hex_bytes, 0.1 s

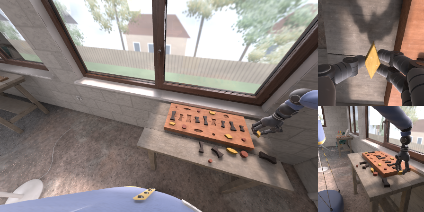R 763 724 433, 0 100 1, -97 0 25, 19, tips 0 -22 176, 15 20 178, -15 20 178. Base. Camera 788, -1 71 71, 100 1 0

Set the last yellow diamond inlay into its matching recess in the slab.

7AD9457BA80181070FF7C800800800800800800800800800801800803
